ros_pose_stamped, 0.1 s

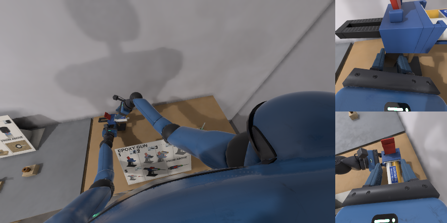R 660 115 201, 24 69 -69, 95 -32 1, 52. L 685 198 59, 90 -16 -41, -28 -92 -27, 34. Base. Camera 97 -27 903, 52 -22 -82, -39 -92 0
right_pose: {position: {x: 0.6601, y: 0.1153, z: 0.2015}, orientation: {x: -0.744, y: -0.537, z: -0.324, w: 0.229}}
right_gripper: {position: 0.0524}
left_pose: {position: {x: 0.6848, y: 0.1981, z: 0.0594}, orientation: {x: -0.815, y: 0.197, z: -0.544, w: 0.034}}
left_gripper: {position: 0.0343}
base: {forward: 0.0000, left: 0.0000, turn_left: 0.000}

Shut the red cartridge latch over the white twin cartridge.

right_pose: {position: {x: 0.6639, y: 0.1256, z: 0.2127}, orientation: {x: -0.758, y: -0.529, z: -0.313, w: 0.217}}
right_gripper: {position: 0.0494}
left_pose: {position: {x: 0.6846, y: 0.1981, z: 0.0600}, orientation: {x: -0.815, y: 0.197, z: -0.544, w: 0.033}}
left_gripper: {position: 0.0012}
